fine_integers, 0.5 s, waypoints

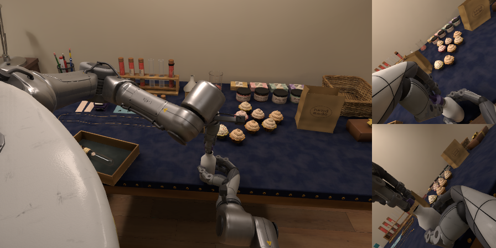R 567 212 56, 3 100 -8, 100 -3 0, 38, tips 14 23 134, 24 77 135, 7 77 135, -11 78 131. L 569 216 134, 2 3 -100, -76 -65 -4, 18, tips 15 -27 134, 26 -61 136, 6 -63 135, -11 -46 60. Camera 78 -228 631, 56 62 -55, 75 -66 2
56750,21242,5586,-12965,-12541,-11898,3795,1402,2270,13378,2445,7663,13522,664,7706,13525,-1111,7756,13131,56903,21615,13407,-28198,13071,-186,1849,1474,-2749,13444,2576,-6109,13551,626,-6326,13530,-1080,-4640,5984

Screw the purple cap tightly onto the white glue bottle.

56659,21094,5664,-13032,-12543,-11837,2403,1693,5504,12463,2357,5905,13100,631,6750,13284,-1109,7204,12975,56938,21693,13328,-28240,13151,-116,423,974,-4652,12943,2432,-5207,13251,616,-5582,13215,-1076,-4554,6044
